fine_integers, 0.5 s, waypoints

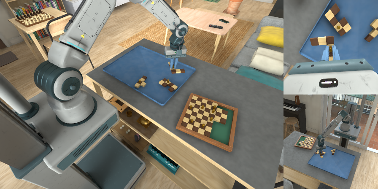R 618 -124 89, 0 0 -100, -69 72 0, 10. Base. Camera -40 -448 637, 50 44 -74, 64 -77 -3
61844,-12442,8923,-11773,29123,-62,1047,0,0,0

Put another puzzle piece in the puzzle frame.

60107,-20932,9394,-19499,24609,-49,48,3,-1,1
